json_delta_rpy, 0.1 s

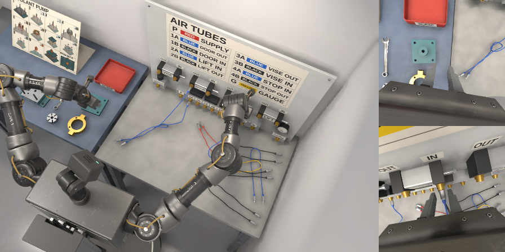R 735 -400 210, 41 -2 -91, -5 -100 0, 28. L 495 239 201, 34 -7 -94, -20 -98 0, 28. Base. Camera -132 -440 1692, 42 14 -90, 39 -92 5

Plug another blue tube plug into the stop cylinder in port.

{}
